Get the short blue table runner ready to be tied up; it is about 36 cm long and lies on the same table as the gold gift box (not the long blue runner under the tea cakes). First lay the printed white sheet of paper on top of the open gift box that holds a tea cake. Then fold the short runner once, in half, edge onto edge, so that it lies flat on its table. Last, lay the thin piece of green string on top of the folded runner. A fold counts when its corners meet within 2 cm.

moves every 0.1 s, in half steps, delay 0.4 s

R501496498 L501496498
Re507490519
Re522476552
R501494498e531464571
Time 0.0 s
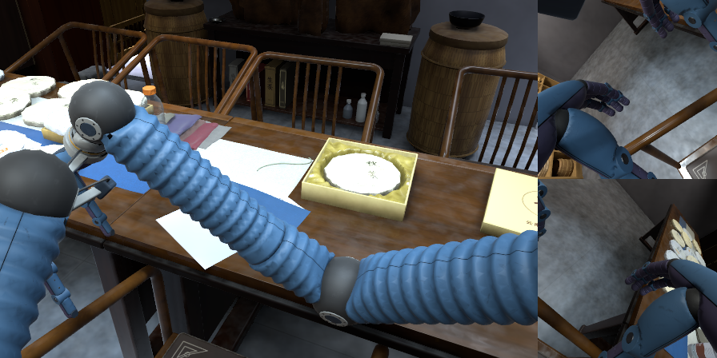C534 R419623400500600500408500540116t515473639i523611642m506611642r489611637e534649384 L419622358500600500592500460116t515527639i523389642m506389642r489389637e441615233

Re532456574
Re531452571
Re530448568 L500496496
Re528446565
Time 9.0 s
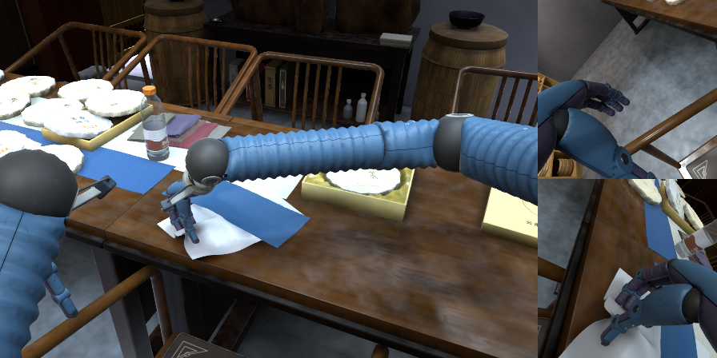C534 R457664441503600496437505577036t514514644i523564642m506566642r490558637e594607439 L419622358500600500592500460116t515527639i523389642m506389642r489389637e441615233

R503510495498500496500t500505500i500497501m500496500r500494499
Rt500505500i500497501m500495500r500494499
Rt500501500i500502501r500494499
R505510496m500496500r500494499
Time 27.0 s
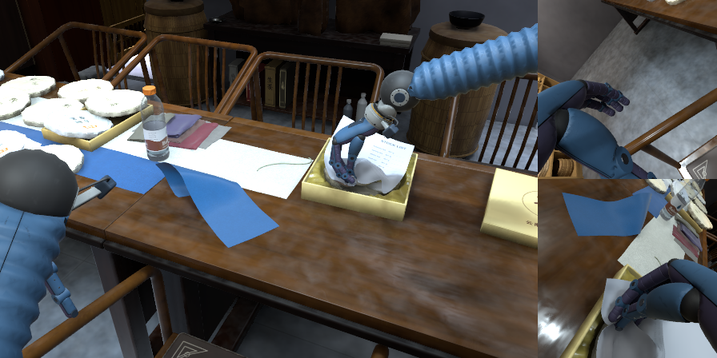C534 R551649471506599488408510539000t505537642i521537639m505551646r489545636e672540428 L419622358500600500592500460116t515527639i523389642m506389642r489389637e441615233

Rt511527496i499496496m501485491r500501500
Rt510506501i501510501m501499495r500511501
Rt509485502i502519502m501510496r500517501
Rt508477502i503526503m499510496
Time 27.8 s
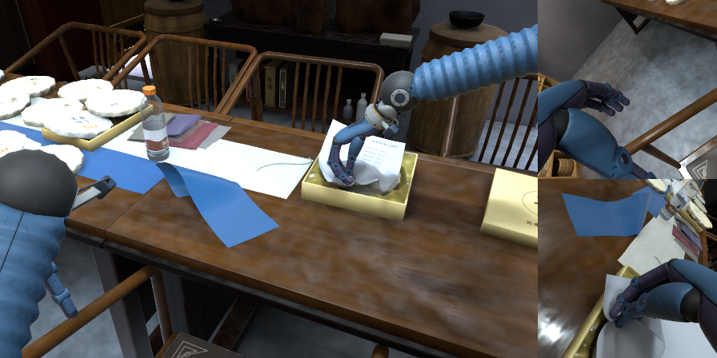C534 R551649471506599488408510539000t508540643i522545640m507556644r489555637e672540428 L419622358500600500592500460116t515527639i523389642m506389642r489389637e441615233

hold
hold
hold
hold
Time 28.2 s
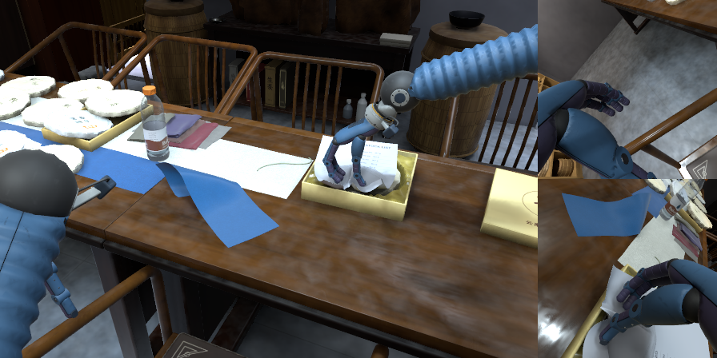C534 R551649471506599488408510539041t516513644i522571642m506568642r489567638e672540428 L419622358500600500592500460116t515527639i523389642m506389642r489389637e441615233

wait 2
R499468497503504499500t499498500i500501501m500502500r500502500
R493440496503510499500t499495500i500505501m500505500r500506500
R473424490504516500500t500491499i500508500m500508500r500509500
R450426485504520500500t500489499i500510500m500510500r500510500e489516510
R426452482504524500500i500508500m500508500r500507500
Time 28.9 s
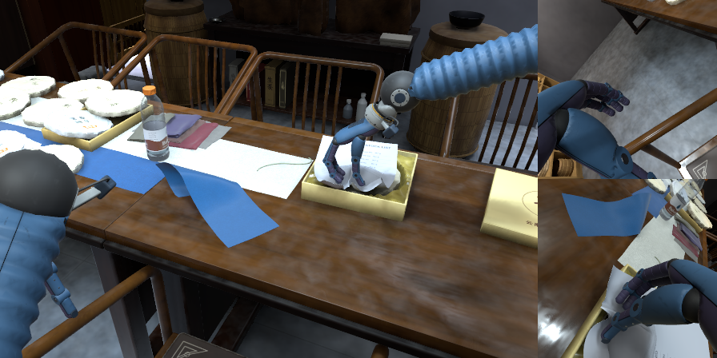C534 R551649471506599488408510539037t515516644i523567642m506567642r489568638e672540428 L419622358500600500592500460116t515527639i523389642m506389642r489389637e441615233

R408482481507528500500
R399502477507526500500
R395506475504522500500
R395508475504520500500
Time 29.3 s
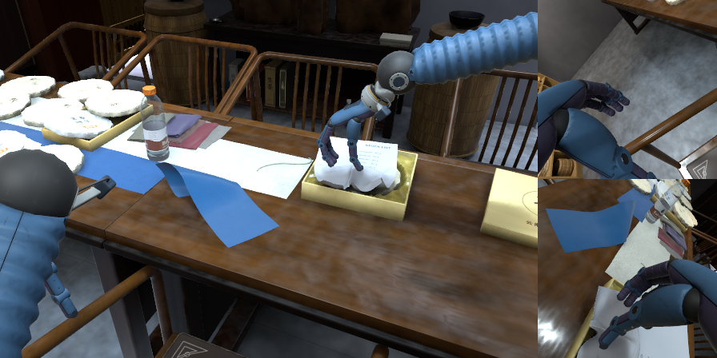C534 R545636470504599490413509549053t515507644i523575642m506575642r489576638e672538427 L419622358500600500592500460116t515527639i523389642m506389642r489389637e441615233

R395508475506520501500
R395508475507520500500
R395510475507520500500
R400516475507524500500
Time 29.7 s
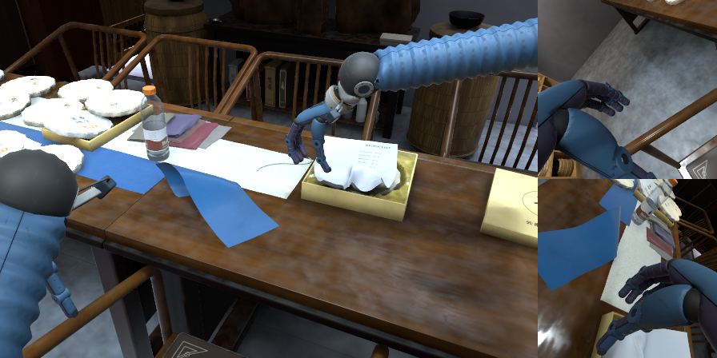C534 R524635466503600492424507565062t515503643i523580642m506580642r489580638e660554436 L419623359500600500591500460116t515527639i523389642m506389642r489389637e441615233

R409524476507526500500e390588509
R426548479504516500500
R443566486
R469570490
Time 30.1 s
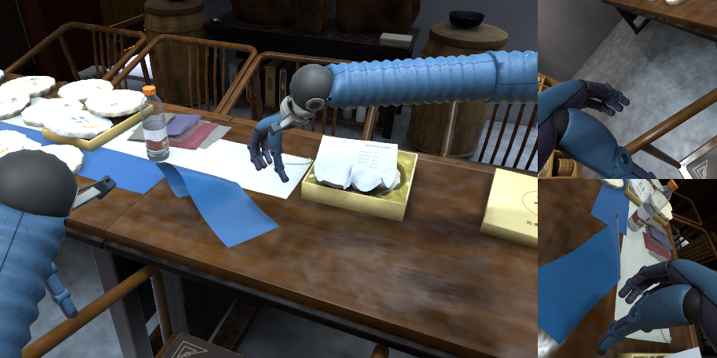C534 R501638461502600496435505576062t515503643i523580642m506580642r489580638e640578442 L419622358500600500592500460116t515527639i523389642m506389642r489389637e441615233

R487556494
R499530497
hold
hold
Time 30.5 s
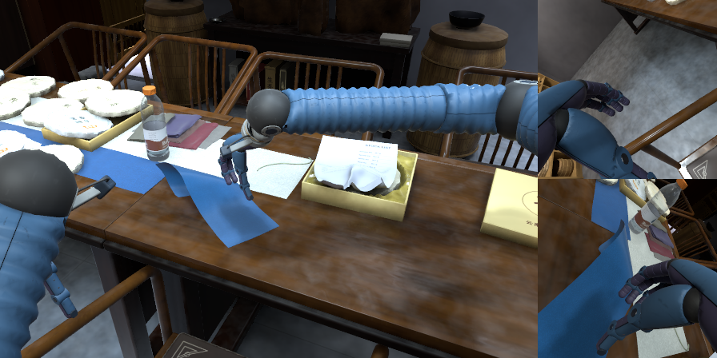C534 R485648458501600498445503583062t515503643i523580642m506580642r489580638e622593443 L419622358500600500592500460116t515527639i523389642m506389642r489389637e441615233

hold
R501496498
hold
hold
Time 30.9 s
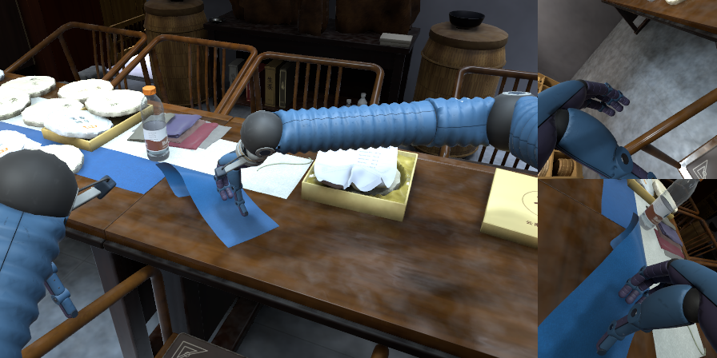C534 R483656457501600498445502583062t515503643i523580642m506580642r489580638e620597442 L419622358500600500592500460116t515527639i523389642m506389642r489389637e441615233

R503496499
hold
hold
hold
R499512497
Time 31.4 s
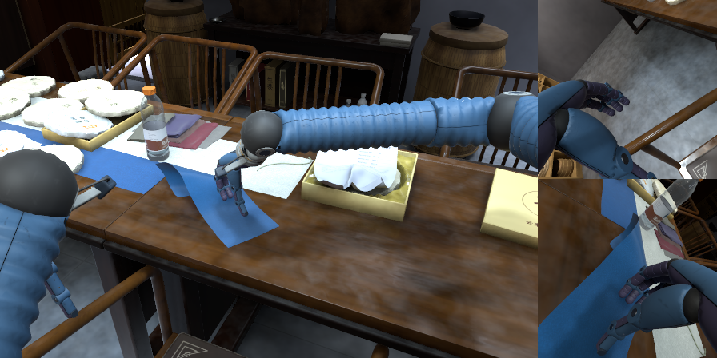C534 R483656458501600498445502583062t515503643i523580642m506580642r489580638e620597442 L419622358500600500592500460116t515527639i523389642m506389642r489389637e441615233

R500530496502502501500
R500534496
R500526496
R500512496
hold
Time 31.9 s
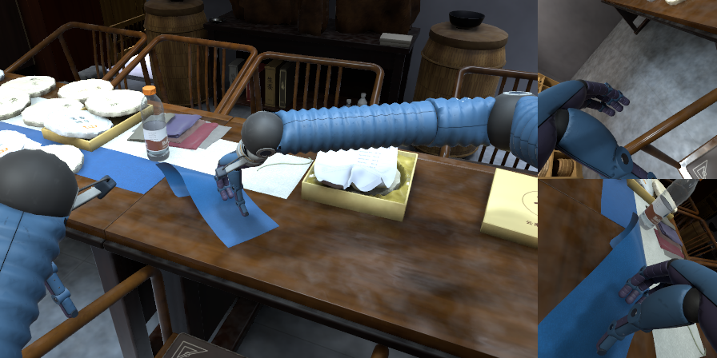C534 R483657458501600498445502583062t515503643i523580642m506580642r489580638e620597442 L419622358500600500592500460116t515527639i523389642m506389642r489389637e441615233

R501498498
hold
hold
R502498497i501500500
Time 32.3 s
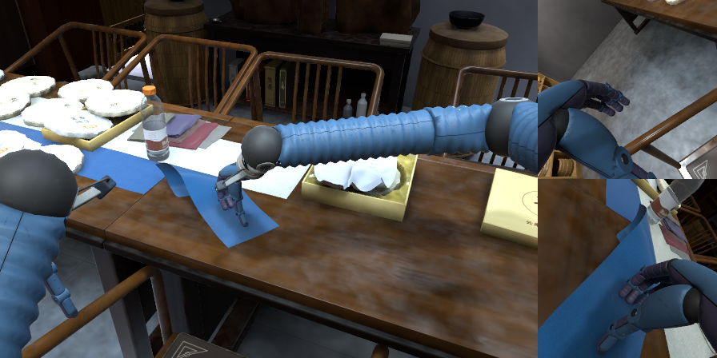C534 R483664457501600499445501584062t515503643i523580642m506580642r489580638e620600442 L419622358500600500592500460116t515527639i523389642m506389642r489389637e441615233

R512500489500492500500
R521500478500484500500t501500500
R531500470501478498500
R533500466501474498500
R534500465500472500500
R534500465499474502500
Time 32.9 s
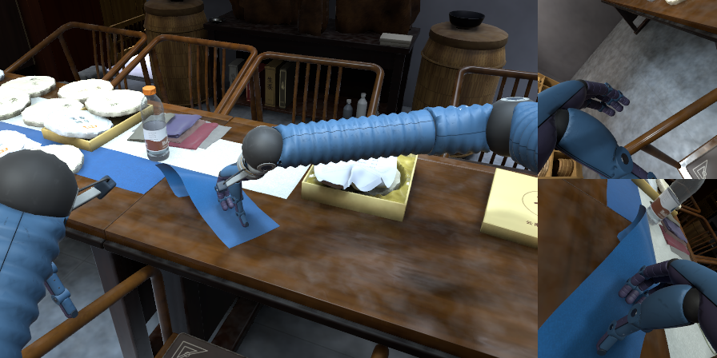C534 R483664457501600499444501583062t515503643i523580642m506580642r489580638e621599442 L419622358500600500592500460116t515527639i523389642m506389642r489389637e441615233

R536502466498474499500
R536502466498474499500i499500500
R534500465500474500500
R534500465500474500500t499500499
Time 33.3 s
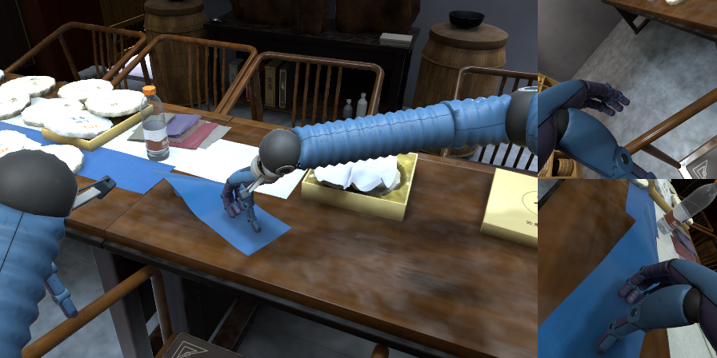C534 R490664451501600500430501571062t515503643i524580642m506580642r489580638e629594442 L419622358500600500592500460116t515527639i523389642m506389642r489389637e441615233

R534500465498474499500i500499500
R535500467498474499500
R531500470500476500500
R526500474500480500500t500497499
